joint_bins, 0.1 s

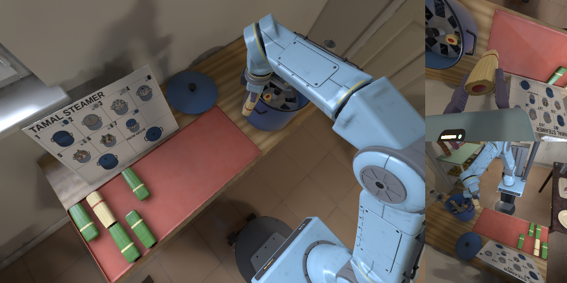R joints 5 35 -7 72 -31 96 -68, 610 -111 1158, -13 -8 -99, -47 88 -1, 42. Torso joints 580. Base. Camera 457 237 1655, 23 -30 -93, -65 -76 8

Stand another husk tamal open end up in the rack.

134 126 131 128 126 126 111 117 128 128 128 128
